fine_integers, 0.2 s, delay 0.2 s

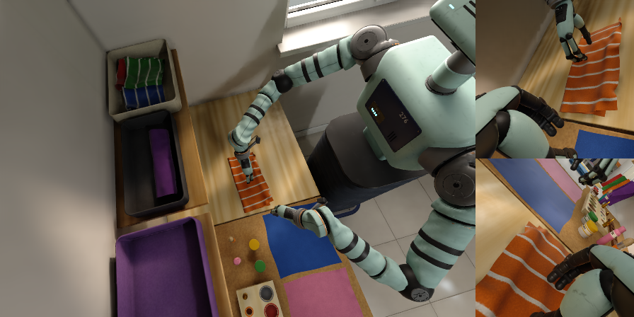R 510 -57 47, 0 1 -100, 7 100 1, 39, tips 13 14 104, 18 65 106, 3 65 105. L 432 158 121, 1 -1 -100, -81 58 -1, 26, tips 13 -20 104, 18 -59 105, 3 -58 105. Base. Camera 575 251 955, -4 -40 -92, -97 24 -7
51003,-5696,4714,-1098,-31350,-185,3869,1254,1385,10420,1790,6482,10554,328,6548,10491,43246,15785,12086,-14313,27901,-153,2603,1250,-1986,10446,1754,-5855,10510,304,-5842,10548,0,0,0

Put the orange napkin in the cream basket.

51356,-4689,3544,621,-31424,-26,3887,1262,1361,10420,1788,6487,10552,330,6504,10487,43064,16455,12276,-13875,28178,-26,2625,1247,-1948,10451,1757,-5925,10519,305,-5904,10535,0,3,-1
